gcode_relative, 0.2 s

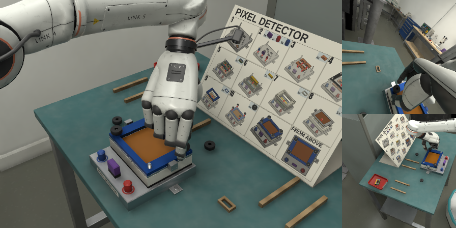R 543 -146 94, 0 0 -100, -89 -46 0, 24, tips 21 35 177, 22 99 178, 9 61 105, -14 57 93, -31 56 83. Base. Camera 68 -517 611, 61 52 -59, 64 -77 -2

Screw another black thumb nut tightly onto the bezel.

G91 G1 X-0.4 Y0.4 Z3.5 A0.0 B0.0 C0.0 S23.8
M100 (ring) -0.1 -0.7 1.1
M100 (little) 0.8 -1.1 1.3
